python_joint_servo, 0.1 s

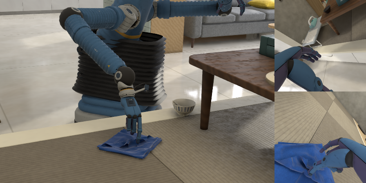R joints 80 104 -76 76 84 -38 37, 489 -1082 52, -3 4 -100, 60 -80 -5, 33, tips 17 19 145, 15 98 142, 6 35 79, -9 32 70. L joints 121 21 -58 114 62 -116 76, 703 -28 427, 0 0 -100, -100 0 0, 116, tips 15 27 139, 23 -111 142, 6 -111 142, -10 -112 137. Torso joints 8. Camera 992 -2520 749, -31 90 -32, 94 33 2
right.servo_j([1.399, 1.813, -1.322, 1.324, 1.472, -0.659, 0.645])
right.gripper.move(0.033)
right.move_thumb(0.017, 0.019, 0.145)
right.move_index(0.015, 0.098, 0.142)
right.move_middle(0.006, 0.035, 0.079)
right.move_ring(-0.009, 0.032, 0.070)
left.servo_j([2.106, 0.372, -1.008, 1.982, 1.087, -2.027, 1.324])
left.gripper.move(0.116)
left.move_thumb(0.015, 0.027, 0.139)
left.move_index(0.023, -0.111, 0.142)
left.move_middle(0.006, -0.111, 0.142)
left.move_ring(-0.010, -0.112, 0.137)
torso.move(0.008)

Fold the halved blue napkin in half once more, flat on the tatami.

right.servo_j([1.395, 1.824, -1.328, 1.344, 1.469, -0.653, 0.660])
right.gripper.move(0.028)
right.move_thumb(0.015, 0.019, 0.145)
right.move_index(0.015, 0.088, 0.142)
right.move_middle(0.006, 0.035, 0.081)
